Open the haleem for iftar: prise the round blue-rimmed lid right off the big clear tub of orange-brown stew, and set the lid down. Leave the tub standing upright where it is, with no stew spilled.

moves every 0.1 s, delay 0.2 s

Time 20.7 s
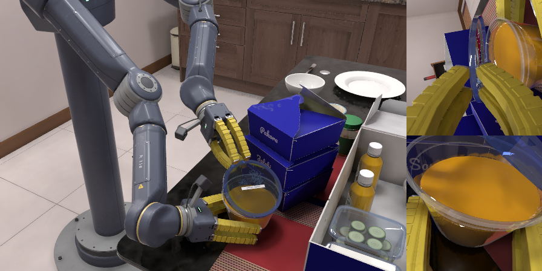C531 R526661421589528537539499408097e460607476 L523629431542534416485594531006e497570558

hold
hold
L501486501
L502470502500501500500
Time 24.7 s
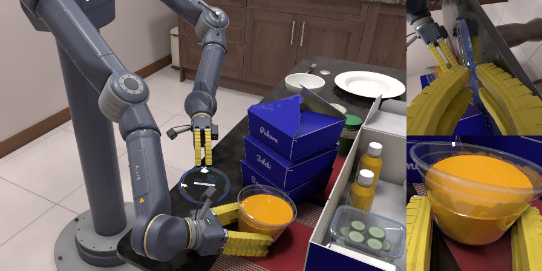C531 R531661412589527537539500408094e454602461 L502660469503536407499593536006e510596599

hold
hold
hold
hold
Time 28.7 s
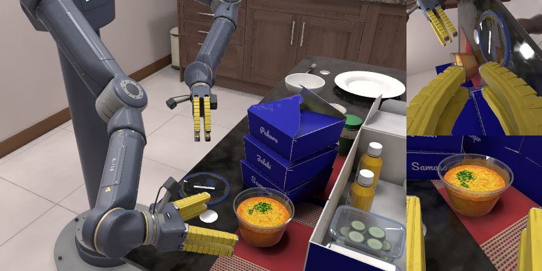C531 R511648404589528537539500408110e452606464 L501643485503536407499593536015e523577610

hold
hold
hold
hold
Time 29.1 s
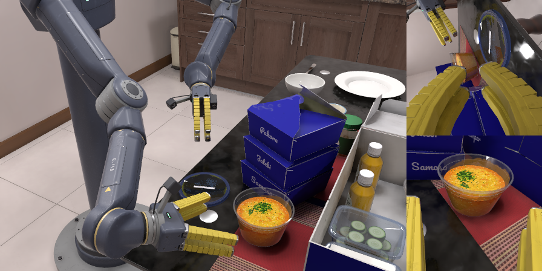C531 R511648404589528537539500408110e452606464 L501643485503536407499593536015e523577610

done
